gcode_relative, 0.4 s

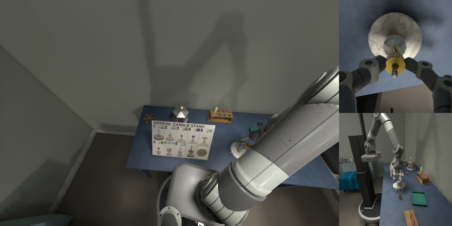R 431 -279 145, 0 0 -100, -13 -99 0, 25, tips 0 -26 175, 30 103 174, 0 22 178, -30 94 176. Base. Camera 11 176 904, 58 15 -80, 26 -97 0

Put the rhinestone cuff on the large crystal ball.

G91 G1 X0.1 Y1.2 Z-29.9 A0.0 B0.0 C0.0 S9.8
